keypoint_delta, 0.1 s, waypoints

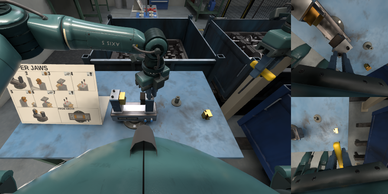R 354 236 291, 0 100 0, 98 0 19, 16. L 24 359 304, 0 100 0, 83 0 56, 16. Base. Head -1 51. Camera 567, 0 77 63, 100 0 0

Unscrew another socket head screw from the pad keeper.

R499500500516500503484501497 L500500500505501473493500524 B500500500 E500496
